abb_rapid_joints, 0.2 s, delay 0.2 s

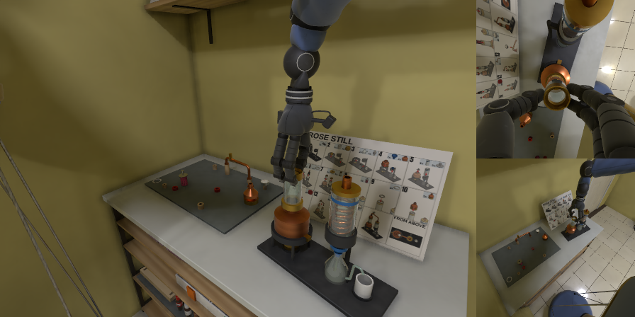R joints 75 67 -94 109 -75 -10 -52, 617 -468 251, -3 2 -100, -100 -4 3, 36, tips 0 -30 176, 15 29 178, -15 29 177. Torso joints 942. Base. Camera 102 -747 535, 68 62 -38, 65 -75 -5
MoveAbsJ [74.9,67.2,-94.2,109.3,-75.1,-9.8,-51.6], vmax, fine, tool0;
g_MoveTo 36.2;
Set_thumb [0.0,-30.0,176.1];
Set_index [15.2,28.7,177.8];
Set_middle [-15.2,28.8,177.5];
Set_torso [942.1];
Set_base [0.0,0.0,0.0];

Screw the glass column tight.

MoveAbsJ [73.9,67.3,-93.1,109.2,-75.1,-10.0,-39.4], vmax, fine, tool0;
g_MoveTo 21.3;
Set_thumb [0.0,-11.4,170.1];
Set_index [15.2,14.1,173.9];
Set_middle [-15.2,15.2,173.6];
